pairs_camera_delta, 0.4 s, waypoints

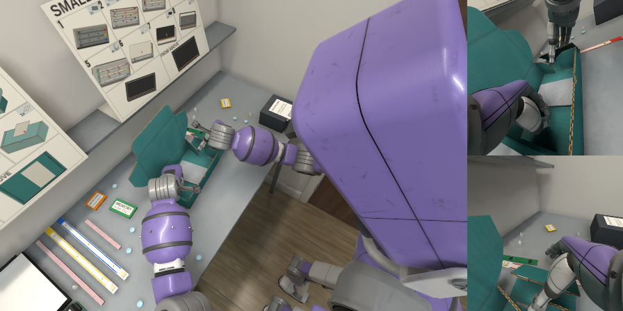R -99 -68 916, -49 35 79, 42 -70 58, 96, tips 15 -12 123, 21 105 124, 4 106 125, -12 107 121. L -186 106 838, -1 54 84, 19 83 -53, 0, tips 15 -42 121, 21 -53 123, 4 -56 123, -12 -61 122. Base. Camera 1620, 0 -56 -83

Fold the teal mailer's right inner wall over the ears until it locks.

R: position x=-1 y=-8 z=-9 rotation rx=-14.4 ry=-5.2 rz=+3.4 thumb thumb_x=+0 thumb_y=+0 thumb_z=+0 index index_x=+0 index_y=+0 index_z=+0 middle middle_x=+0 middle_y=+0 middle_z=+0 ring ring_x=+0 ring_y=+0 ring_z=+0 | L: position x=+2 y=+11 z=+12 rotation rx=-1.2 ry=+0.4 rz=-0.4 grip=+10 thumb thumb_x=+0 thumb_y=+7 thumb_z=+3 index index_x=+1 index_y=-7 index_z=+3 middle middle_x=+0 middle_y=-3 middle_z=+2 ring ring_x=+0 ring_y=+0 ring_z=+0 | base forward=+0 left=+0 turn_left=+0.0
